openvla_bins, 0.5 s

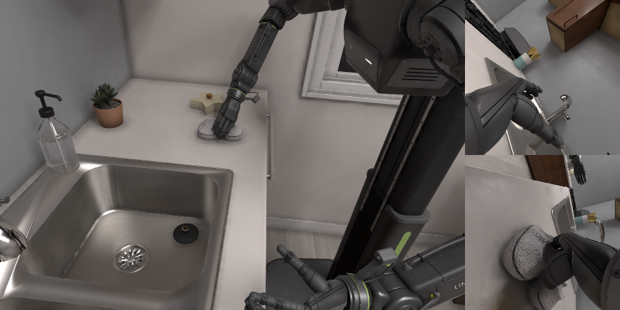R -38 -83 1050, -52 70 50, -1 58 -82, 50, tips 13 10 105, 17 71 105, 4 74 105, -10 73 102, -23 70 92. L 56 176 450, -84 -47 28, 50 -45 74, 81, tips 13 10 103, 18 -89 104, 3 -89 105, -11 -90 102, -24 -88 86. Base. Camera 1472, 5 -82 -58

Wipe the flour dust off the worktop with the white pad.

128 128 128 128 128 128 137 128 118 129 128 132 128 128 130 128 128 134 128 128 128 128 128 128 128 128 128 128 255 128 128 128 128 128 128 128 128 128 128 128 128 128 128 128 128 128 128
